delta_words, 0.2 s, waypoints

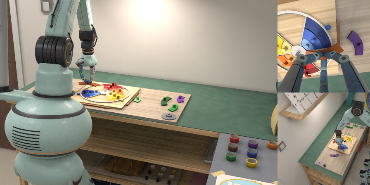R -254 654 1841, 0 100 0, -54 0 84, 7, tips 0 -12 146, 9 6 146, -10 6 146. Base. Camera 734, 1 36 93, 100 -2 0

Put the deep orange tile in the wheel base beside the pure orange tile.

R right 57 near 2 cw 19 close 7t500511494i487492492m514492491
